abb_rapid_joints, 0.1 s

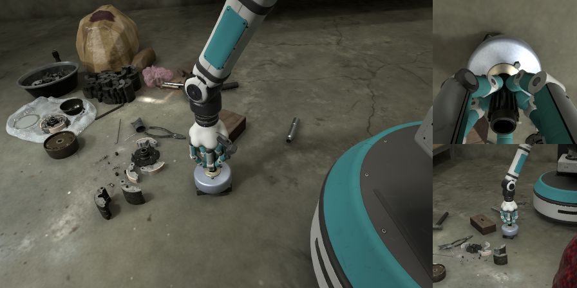R joints 39 59 90 0 31 -16, 501 -351 106, 0 0 -100, 92 -39 0, 17, tips 0 -18 146, 16 -5 146, 9 12 146, -10 13 146, -17 -6 146. Torso joints 70. Camera 513 219 686, -4 -74 -67, -99 10 -5
MoveAbsJ [38.6,59.1,90.0,0.2,31.1,-15.9], vmax, fine, tool0;
g_MoveTo 17.0;
Set_thumb [0.0,-17.8,146.3];
Set_index [15.7,-5.4,146.3];
Set_middle [9.4,12.4,146.0];
Set_ring [-9.7,13.0,146.4];
Set_little [-16.8,-5.6,146.5];
Set_torso [70.3];

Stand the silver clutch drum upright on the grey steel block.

MoveAbsJ [38.6,59.2,90.0,0.3,30.9,-16.1], vmax, fine, tool0;
g_MoveTo 16.1;
Set_thumb [0.0,-18.8,146.3];
Set_index [15.9,-5.8,146.9];
Set_middle [9.5,13.0,146.6];
Set_ring [-9.7,14.0,146.4];
Set_little [-17.4,-5.7,147.1];
